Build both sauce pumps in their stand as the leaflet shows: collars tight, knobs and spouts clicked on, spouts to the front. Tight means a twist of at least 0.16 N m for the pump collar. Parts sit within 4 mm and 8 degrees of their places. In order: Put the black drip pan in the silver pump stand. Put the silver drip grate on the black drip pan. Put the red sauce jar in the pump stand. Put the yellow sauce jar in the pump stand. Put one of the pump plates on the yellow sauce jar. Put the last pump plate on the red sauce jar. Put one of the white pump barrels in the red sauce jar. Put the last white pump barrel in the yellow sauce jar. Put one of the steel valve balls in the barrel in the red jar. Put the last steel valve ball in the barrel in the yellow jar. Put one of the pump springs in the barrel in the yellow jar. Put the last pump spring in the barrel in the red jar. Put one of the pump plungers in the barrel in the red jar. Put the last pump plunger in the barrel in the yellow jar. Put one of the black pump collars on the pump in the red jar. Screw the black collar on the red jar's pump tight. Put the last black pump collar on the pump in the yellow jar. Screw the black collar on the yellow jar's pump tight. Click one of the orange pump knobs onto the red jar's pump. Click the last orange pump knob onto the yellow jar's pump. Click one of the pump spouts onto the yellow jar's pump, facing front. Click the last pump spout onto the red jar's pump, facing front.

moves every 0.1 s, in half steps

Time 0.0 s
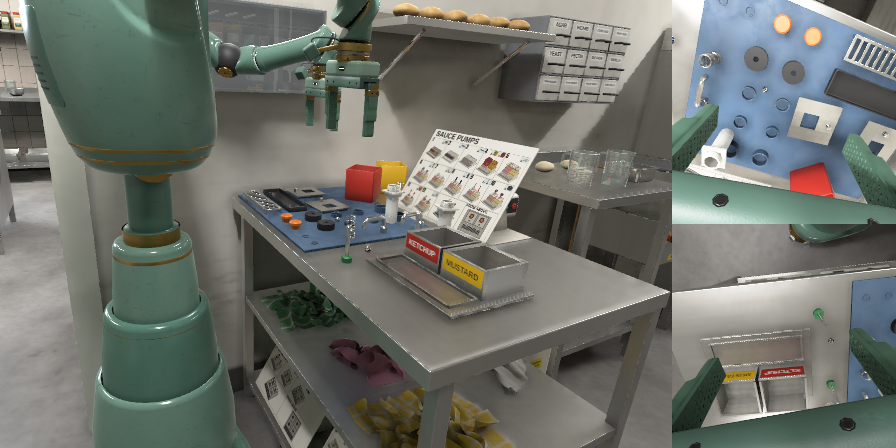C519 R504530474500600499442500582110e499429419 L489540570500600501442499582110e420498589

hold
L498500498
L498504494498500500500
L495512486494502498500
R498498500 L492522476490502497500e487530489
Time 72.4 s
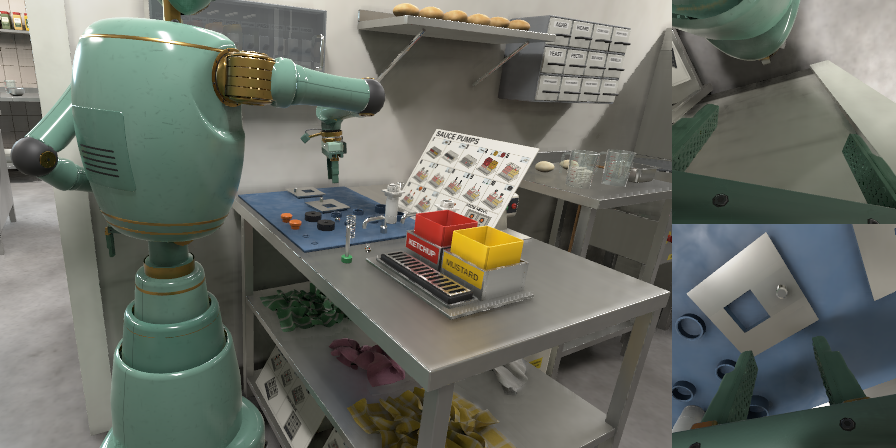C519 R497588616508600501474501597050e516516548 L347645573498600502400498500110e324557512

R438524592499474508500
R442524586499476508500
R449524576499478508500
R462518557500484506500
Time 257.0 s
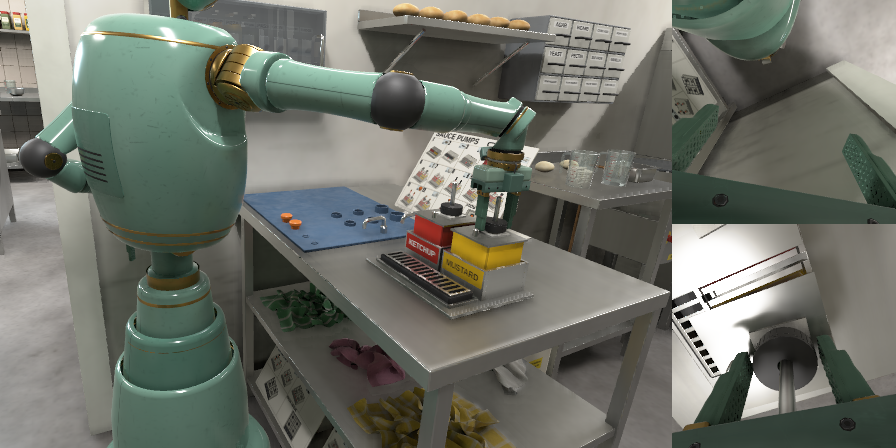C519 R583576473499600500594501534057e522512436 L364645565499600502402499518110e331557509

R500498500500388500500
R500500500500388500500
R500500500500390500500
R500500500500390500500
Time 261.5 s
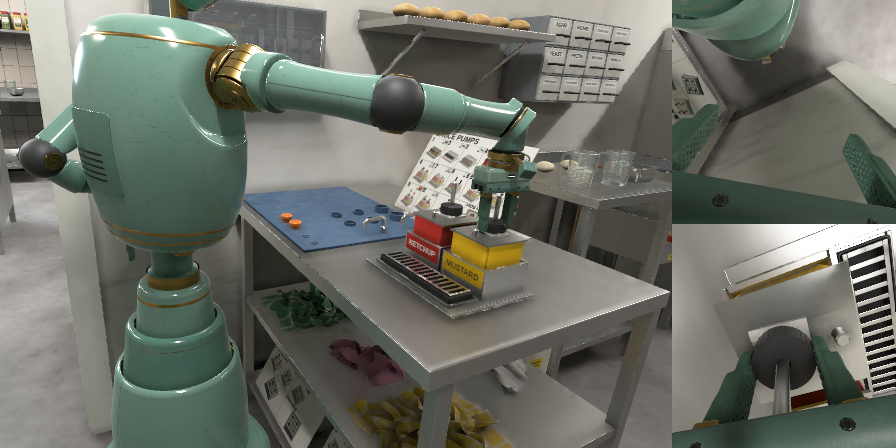C519 R584576473500600500404500472048e522513436 L364645565499600502402499518110e331557509

R500500500498608500500
R500500500500608500500
R500500500500608500500
R500500500500608500500
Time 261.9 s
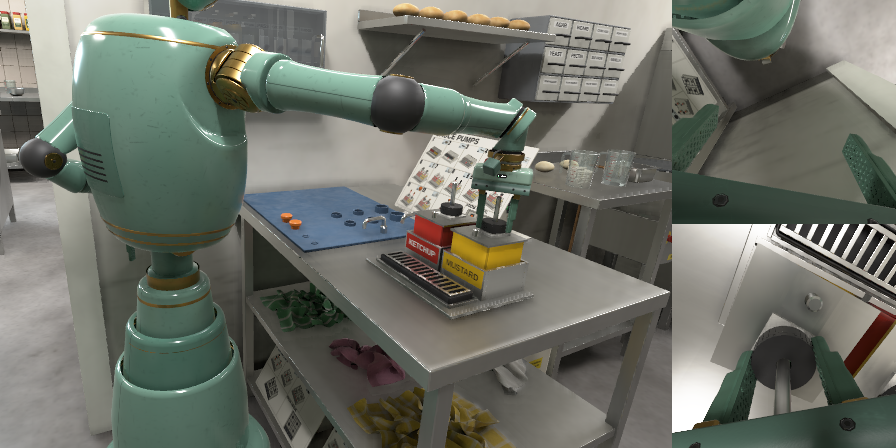C519 R584577473500600499412501548048e522513436 L364645565499600502402499518110e331557509

R500500500500608500500
R500500500500608500500
R500500500500608500500
R498502500500608500500
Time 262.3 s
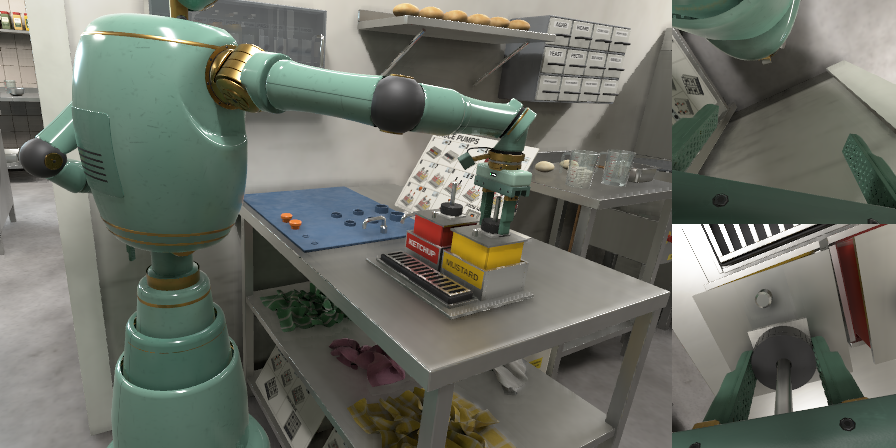C519 R583577473500600499463501593048e522513437 L364645565499600502402499518110e331557509

R498500502502610500500
R498500502502608500500
R500500502502608502500
R500500502500602500500
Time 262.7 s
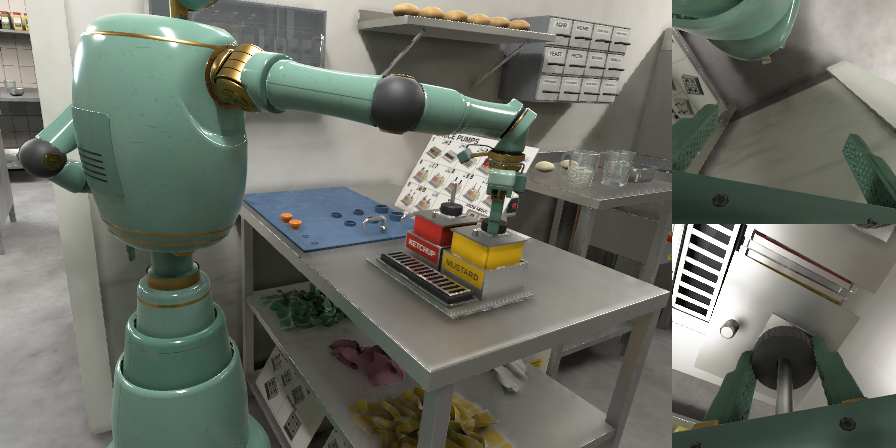C519 R583577473499600500540501592048e522513436 L364645565499600502402499518110e331557509

R500500502500578500500
R500500502502550500500
R498500502502536500500
R498500502500532500500
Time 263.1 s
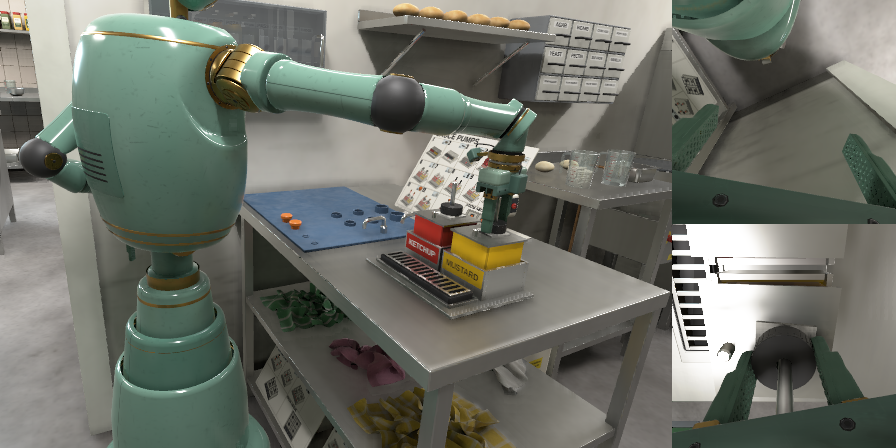C519 R583577473499600500577501564048e522513436 L364645565499600502402499518110e331557509

R498500502500532500500
R498500502502532500500
R498500502502532500500
R498500502500532500500
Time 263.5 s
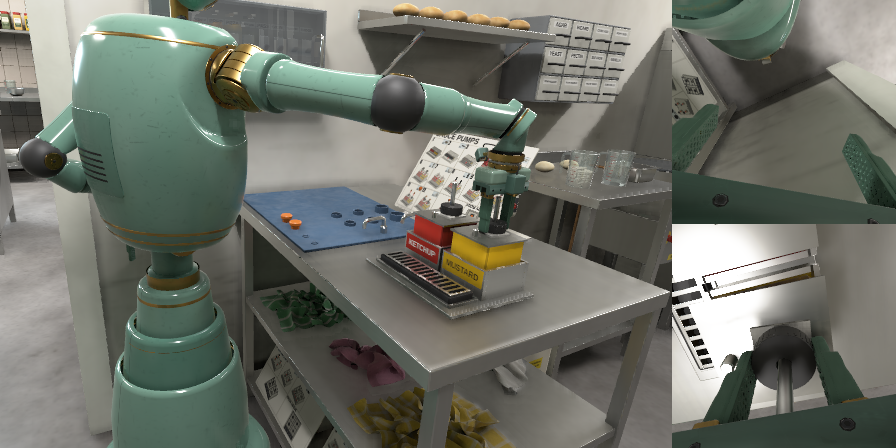C519 R583577473499600500590501544048e522512436 L364645565499600502402499518110e331557509

R498500502500532500500
R498500502500530500500
R498500502500524500500
R498500502500516500500
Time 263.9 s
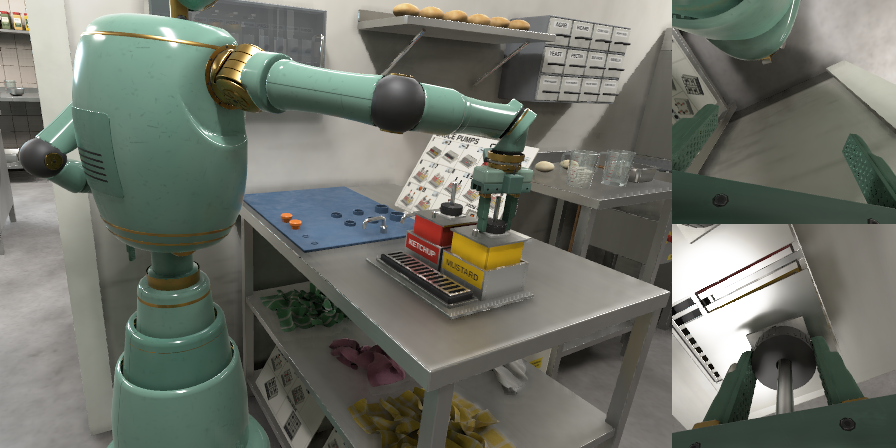C519 R583577473499600500596501528048e522512436 L364645565499600502402499518110e331557509

R500498500500496500500
hold
hold
hold
hold
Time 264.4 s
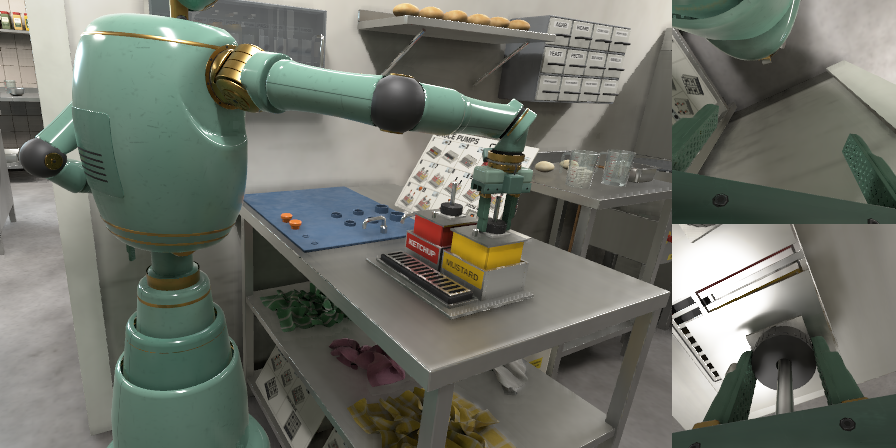C519 R583577473499600501596501529048e522513436 L364645565499600502402499518110e331557509

R498498500500516500500
R498498500500532500500
R498498500500526500500
hold
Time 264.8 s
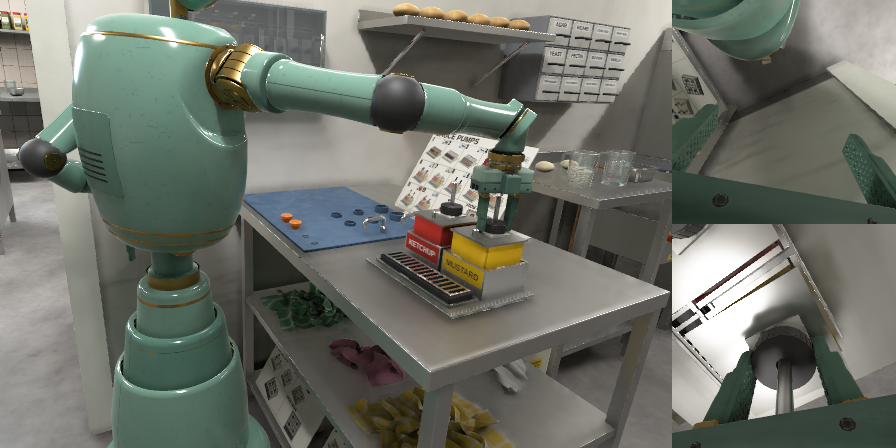C519 R583577473499600500599501515048e522512436 L364645565499600503402499518110e331557509

hold
R500498502500492500500
R500498502500482500500
R500498502500476500500
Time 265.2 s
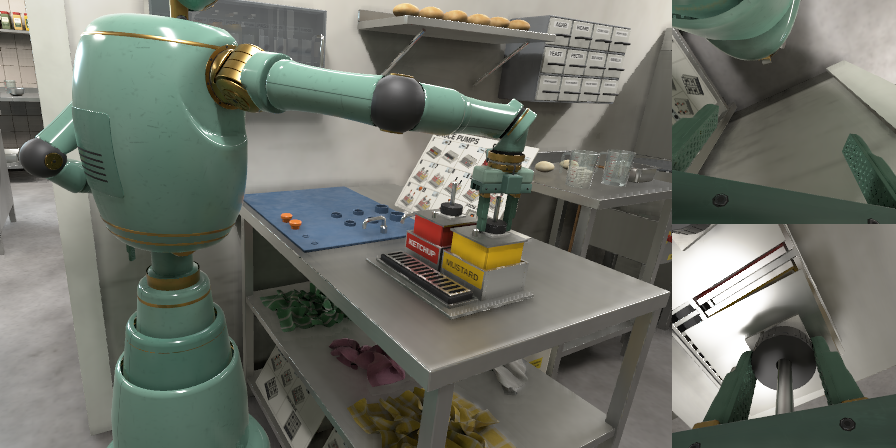C519 R583577473499600500598501521048e522513436 L364645565499600502402499518110e331557509

R498498502500476500500
R498498502500484500500
hold
hold
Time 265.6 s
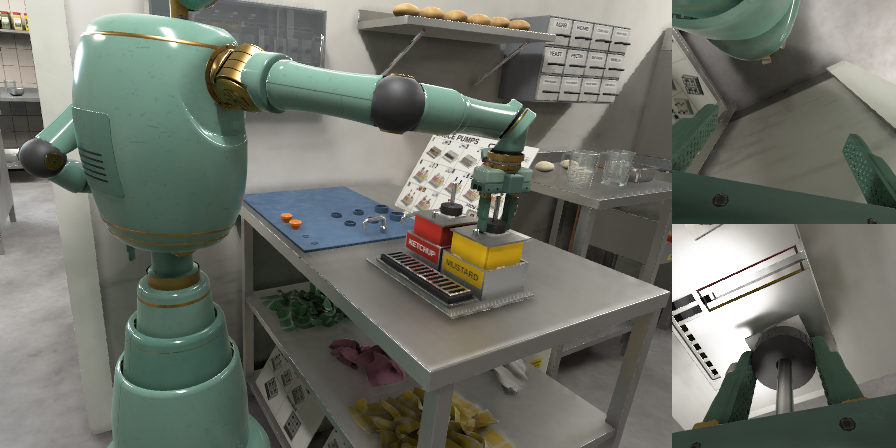C519 R583577473499600500595501532048e522513436 L364645565499600502402499518110e331557509

R500498500500500500514
R500498500500500500512
hold
hold
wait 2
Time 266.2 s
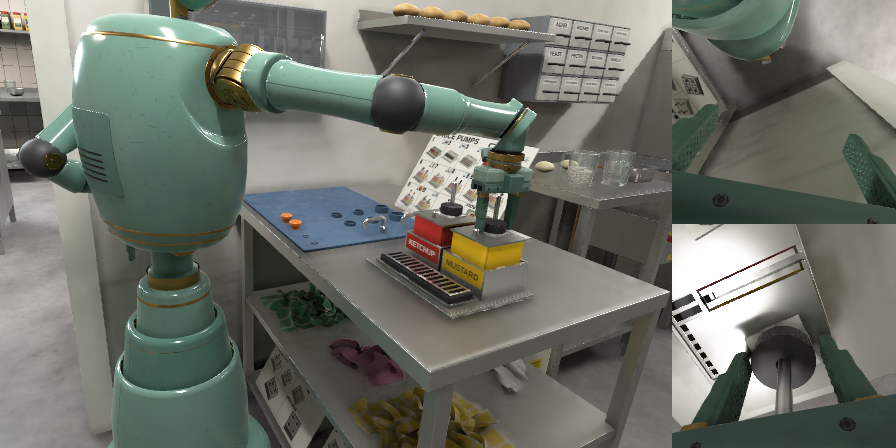C519 R583577473499600500595501532060e522513436 L364645565499600502402499518110e331557509

R498486500
R496468500
R488444505500498500500
R477434512500494500500
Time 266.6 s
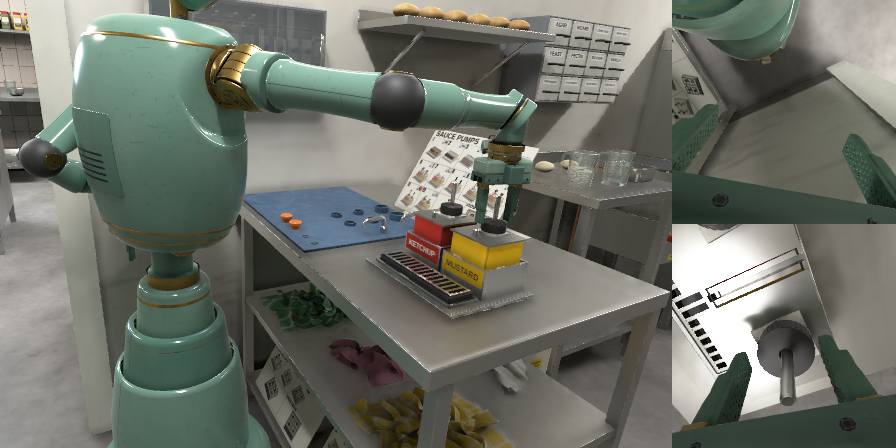C519 R582571474499600500595501532060e521511435 L364645565499600502402498518110e331557509

R457452521500482500500
R440482530500470500500
R426500537500464502500
R421504543500462502500
